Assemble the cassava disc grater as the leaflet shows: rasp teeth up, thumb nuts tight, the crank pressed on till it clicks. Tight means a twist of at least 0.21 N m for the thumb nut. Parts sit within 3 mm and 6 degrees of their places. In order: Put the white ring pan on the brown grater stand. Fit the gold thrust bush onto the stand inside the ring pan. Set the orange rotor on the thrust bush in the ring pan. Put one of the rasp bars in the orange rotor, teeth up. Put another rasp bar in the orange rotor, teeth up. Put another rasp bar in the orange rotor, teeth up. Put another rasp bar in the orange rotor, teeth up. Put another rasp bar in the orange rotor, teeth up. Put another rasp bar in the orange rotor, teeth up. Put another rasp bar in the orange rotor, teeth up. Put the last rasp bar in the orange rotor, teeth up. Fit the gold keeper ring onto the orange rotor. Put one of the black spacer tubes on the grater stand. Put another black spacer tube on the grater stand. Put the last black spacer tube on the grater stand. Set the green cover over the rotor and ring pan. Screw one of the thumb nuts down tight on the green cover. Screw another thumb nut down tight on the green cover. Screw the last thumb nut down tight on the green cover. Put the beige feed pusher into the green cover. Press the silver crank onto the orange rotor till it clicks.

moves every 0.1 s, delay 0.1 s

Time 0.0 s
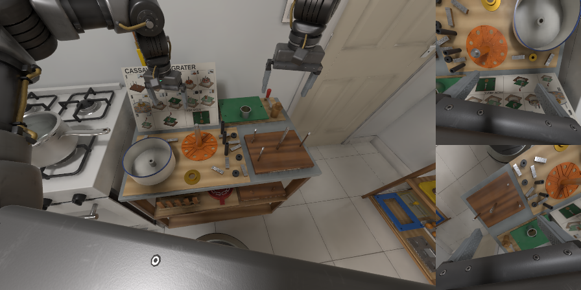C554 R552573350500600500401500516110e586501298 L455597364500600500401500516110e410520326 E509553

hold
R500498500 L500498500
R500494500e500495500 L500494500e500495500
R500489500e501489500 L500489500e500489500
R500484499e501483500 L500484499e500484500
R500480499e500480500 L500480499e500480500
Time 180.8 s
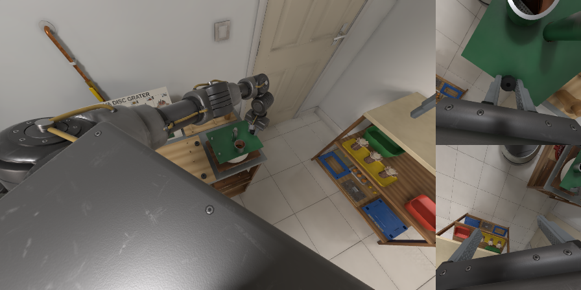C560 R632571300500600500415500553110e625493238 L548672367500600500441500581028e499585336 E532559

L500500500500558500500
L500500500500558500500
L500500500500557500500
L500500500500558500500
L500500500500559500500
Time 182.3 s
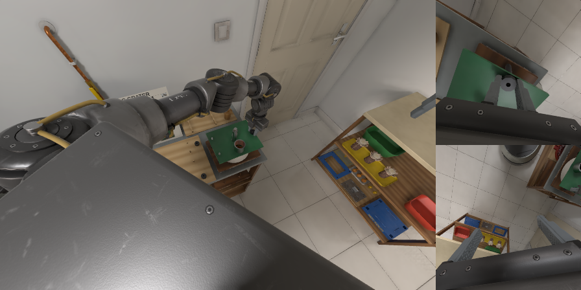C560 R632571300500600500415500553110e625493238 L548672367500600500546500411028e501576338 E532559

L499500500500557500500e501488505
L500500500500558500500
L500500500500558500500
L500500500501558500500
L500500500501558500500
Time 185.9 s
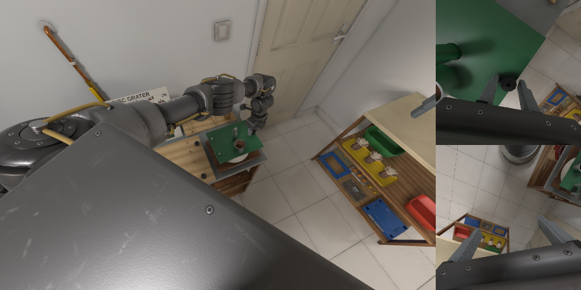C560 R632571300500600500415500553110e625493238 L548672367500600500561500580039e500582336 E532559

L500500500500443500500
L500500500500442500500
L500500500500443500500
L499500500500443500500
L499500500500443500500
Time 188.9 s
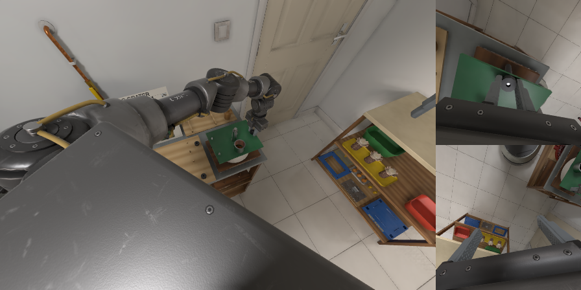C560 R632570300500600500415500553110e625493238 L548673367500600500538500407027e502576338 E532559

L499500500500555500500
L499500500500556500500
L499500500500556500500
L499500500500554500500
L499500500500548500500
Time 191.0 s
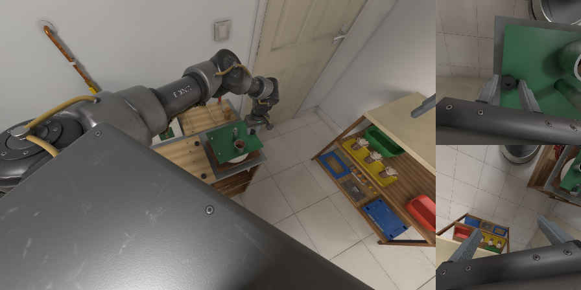C560 R632571300500600500415500553110e625493238 L547669367500600500404500473040e501564342 E532559

L495472489500494500500e488472514
L489478479500486500500e483476516
L483489466500475501500
L478497458500467500500
L472500456500464500500
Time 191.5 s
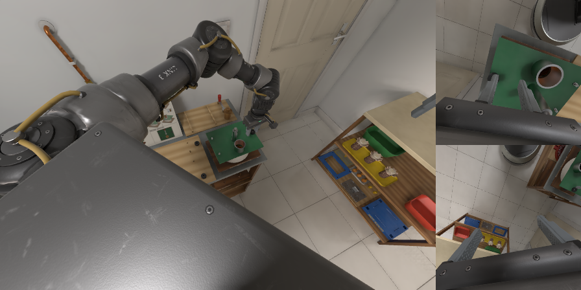C560 R632570300500600500415500553110e625493238 L541660353500600501419500441040e490555350 E532559

L467501458499462500500
L464501463499462500500
L460501467499462500500
L457501470499462500500
L454502473500462500500
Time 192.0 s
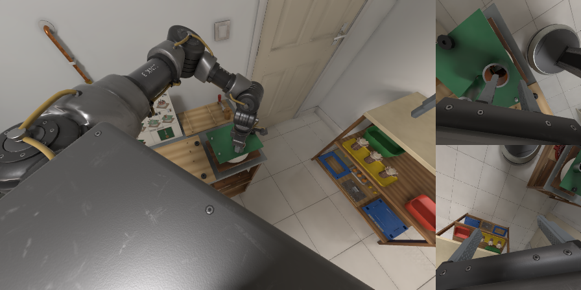C560 R632570300500600500415500553110e625493238 L520660333500600500477500403040e472561356 E532559

L453502475500462500500e468507506
L453502476499462500500e469507504
L454502476499462501500
L457505478499463501500
L461509481500462500500
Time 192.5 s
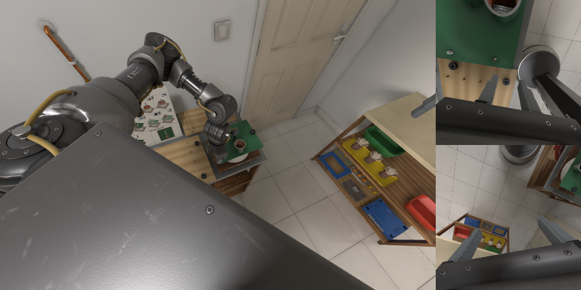C560 R632570300500600500415500553110e625493238 L496661321500600500546500411040e455566358 E532559

L467519483500468500500
L473531486500479501500
L480543490499488501500
L488551494e483535487
L494549498e490530487
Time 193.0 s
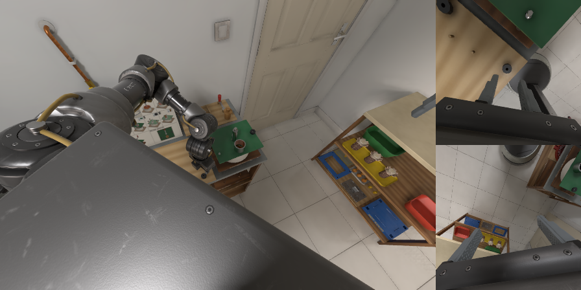C560 R632570300500600500415500553110e625493238 L483680314499600500575500433040e444582353 E532559

L498537500
L501521500501500499500
L501508500
hold
hold
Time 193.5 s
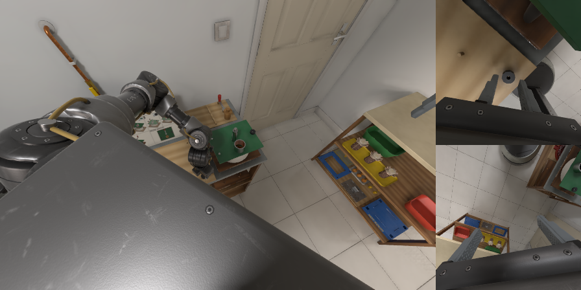C560 R632570300500600500415500553110e625493238 L482691314500600500575500433040e442589350 E532559

hold
L500509499
L500517498
L500518498
L500514499500500500478
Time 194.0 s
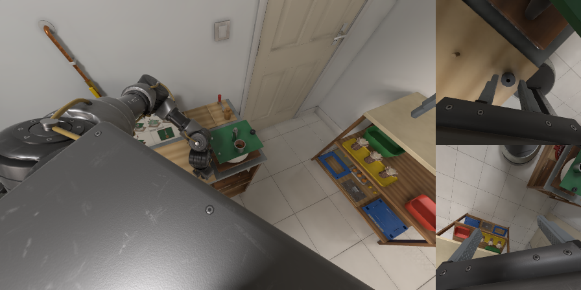C560 R632570300500600500415500553110e625493238 L482697313500600500575500433040e442592348 E532559

L500508500
hold
hold
hold
hold
L500498500
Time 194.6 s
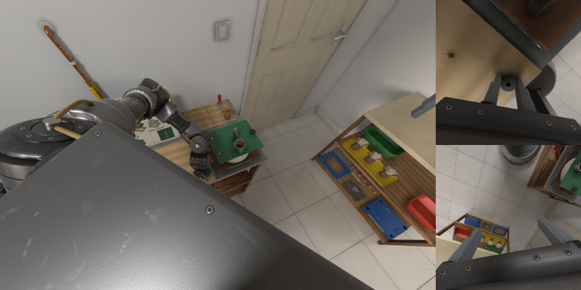C560 R632570300500600500415500553110e625493238 L482699313500600500575500433029e442594347 E532559

L500488500
L500477501
L503469503500495500500
L508465506500489500500e508478511
L513466511500479500500e512477511
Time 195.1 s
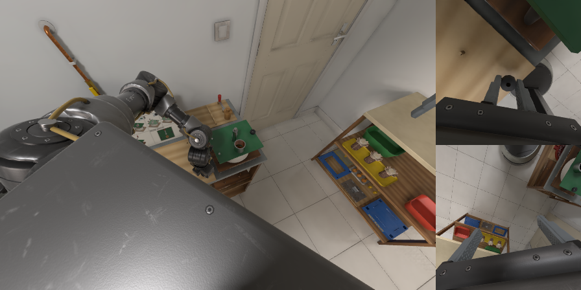C560 R632570300500600500415500553110e625493238 L484686315501600500580500440029e443586351 E532559

L516470514499470501500
L519473515499466501500
L519474516500466500500
L519474517500465500500
L519473517500465500500
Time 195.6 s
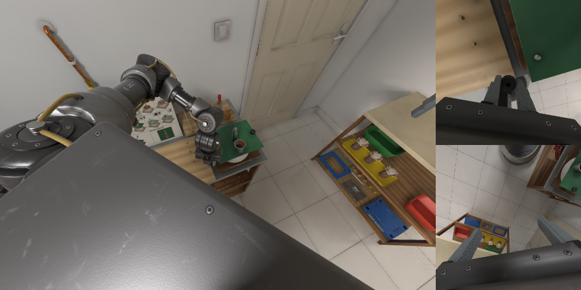C560 R632570300500600500415500553110e625493238 L493670323501600500600499496029e448576355 E532559

L520473516500465501500e514477507
L519475515500466501500e518471507
L517482514500468500500e515477504
L514492511500473500500
L509505507500484500500
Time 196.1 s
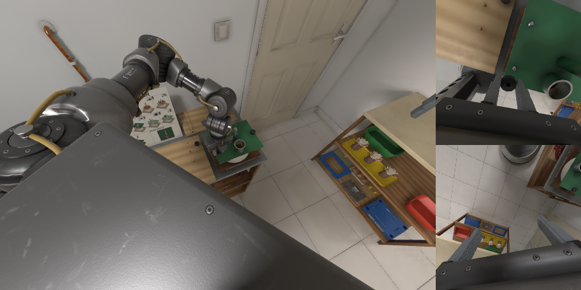C560 R632571300500600500415500553110e625493238 L503660331500600500584500554029e455565358 E532559

L503514503
L501512501
hold
L500500500
hold
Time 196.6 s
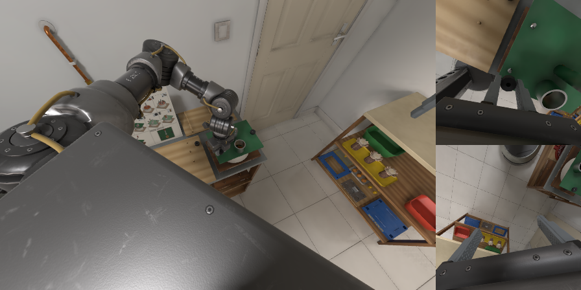C560 R632571300500600500415500553110e625493238 L504664332500600500581500558029e456568357 E532559

L500499500500499500500
hold
hold
L498504502
L497507504
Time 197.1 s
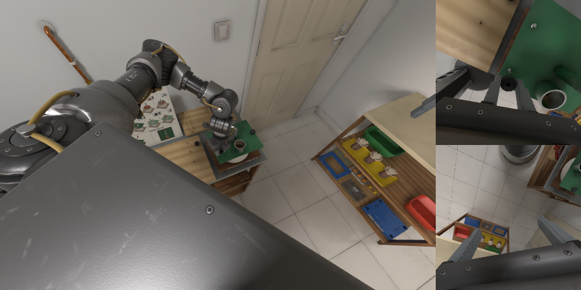C560 R632571300500600500415500553110e625493238 L504665332500600500581500559029e455569357 E532559

L497508505
L498508504
L498508502
L499507501
L500506500
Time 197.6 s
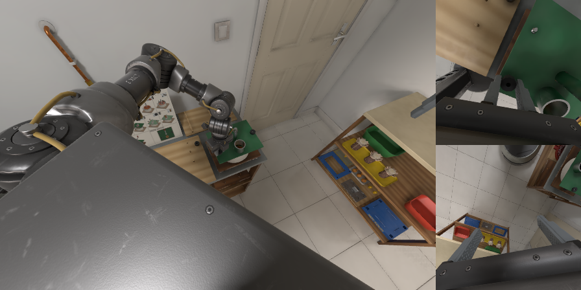C560 R632571300500600500415500553110e625493238 L503669334500600500581500559029e454571357 E532559

L500505500
L500506500
L500506500
hold
hold
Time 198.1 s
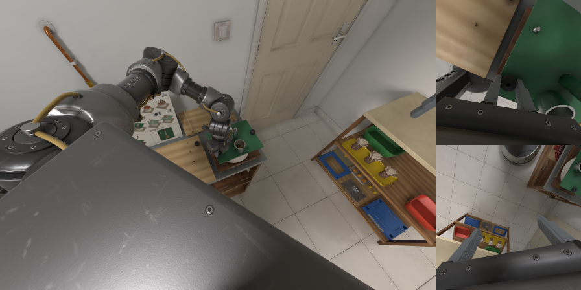C560 R632571300500600500415500553110e625493238 L503672334500600500581500559029e454573356 E532559

L500501500500524500500
L500501500500548500500e505492502
L500501500500556500500
L500501500500557500500
L500501500500557500500e506491502
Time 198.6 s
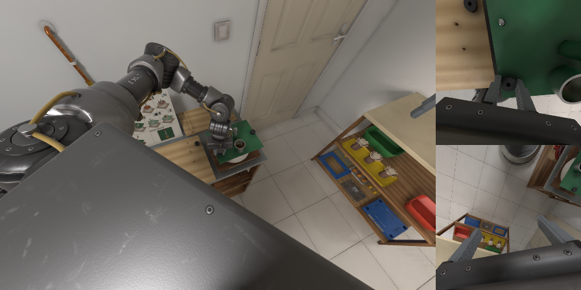C560 R632571300500600500415500553110e625493238 L503672334500600500599500485029e456570357 E532559

L500501500500557500500
L500501500500557500500
L500501500500557500500e507491501
L500501500500557500500
L500501500500557500500
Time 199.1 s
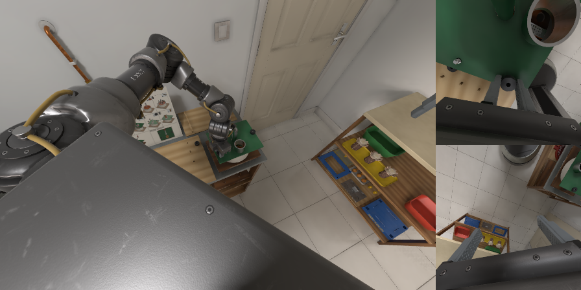C560 R632570300500600500415500553110e625493238 L503672334500600500535500406029e460565358 E532559

L500501500500557500500e502498500
L500501500500556500500
L500501500500556500500e501500500
L500501500500556500500e499502500
L500501500500556500500
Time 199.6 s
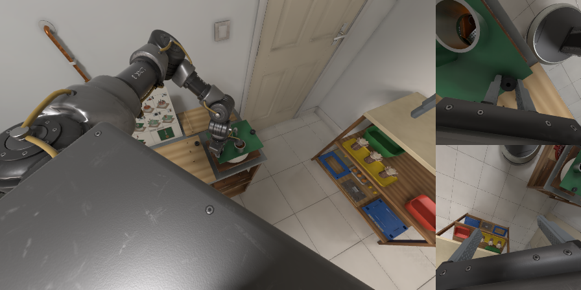C560 R632570300500600500415500553110e625493238 L503671334500600500435500424029e460563358 E532559

L500501500500557500500
L501501500500556500500
L501501499500553500500
L500501499500534500500
hold
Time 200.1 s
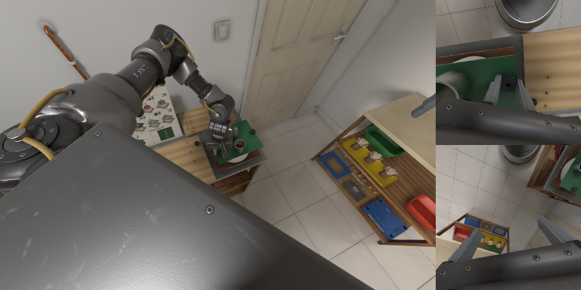C560 R632570300500600500415500553110e625493238 L503671334500600500400500506029e464560358 E532559

hold
hold
L500501500500500500514
L500501500500500500510
hold
hold
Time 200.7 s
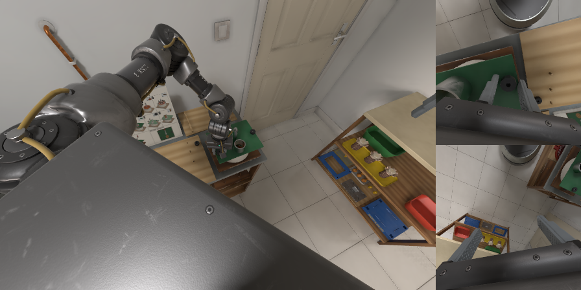C560 R632570300500600500415500553110e625493238 L503672334500600500400500508039e464560358 E532559

L500500500500495500500
L500500499500475500500
L500500499500454500500
L500500500500444500500
L500500500500443500500e494508499
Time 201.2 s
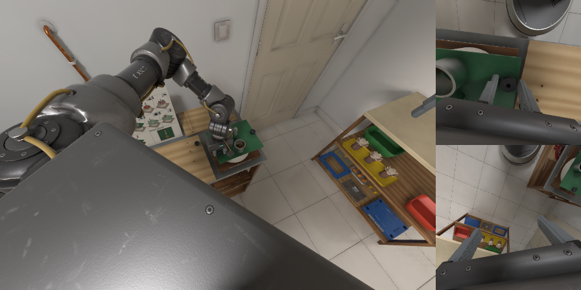C560 R632570300500600500415500553110e625493238 L503672334500600500413500452039e461564358 E532559

L500500500500443500500
L500500500500443500500
L500500500500442500500
L500500500500442500500e495508499
L500500500500442500500
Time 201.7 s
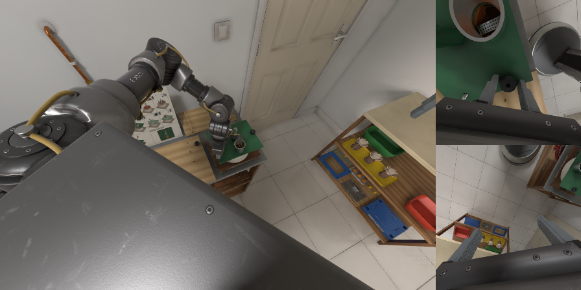C560 R632570300500600500415500553110e625493238 L503672334500600500502500400039e457568357 E532559

L500500499500443500500
L499500500500443500500
L500500500500442500500
L500500500500443500500e497506498
L500500500500442500500
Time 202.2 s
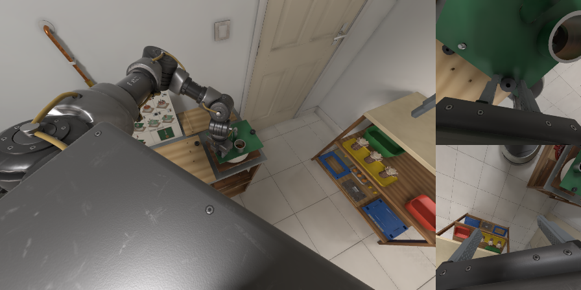C560 R632570300500600500415500553110e625493238 L503672334500600500589500455039e454573356 E532559

L500500500500443500500
L500500499500443501500
L500500499500442500500
L500500500500443500500e497506498
L500500500500443500500
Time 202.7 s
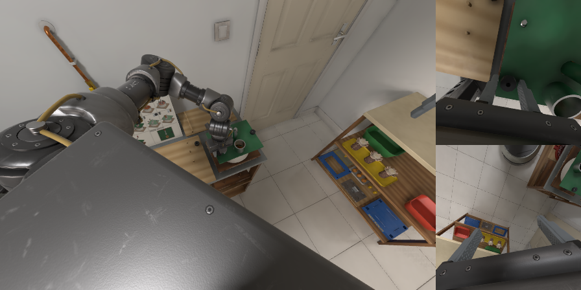C560 R632571300500600500415500553110e625493238 L503672334500600500581500558039e451578355 E532559

L501499500500442500500e499504499
L500500500500442500500e502498501
L500500500500443500500
L500500499500443500500e499503499
L499500500500442500500e501497501
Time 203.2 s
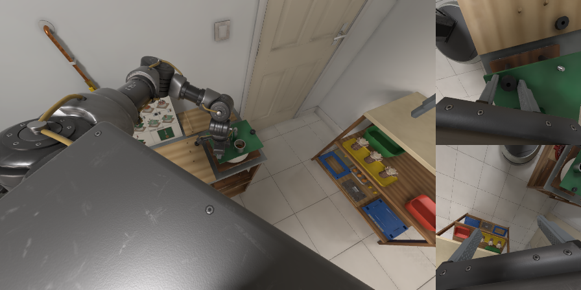C560 R632570300500600500415500553110e625493238 L503672334500600500487500599039e451579354 E532559

L500500500500442500500
L500500500500447500479
L500500500500466500500
hold
hold
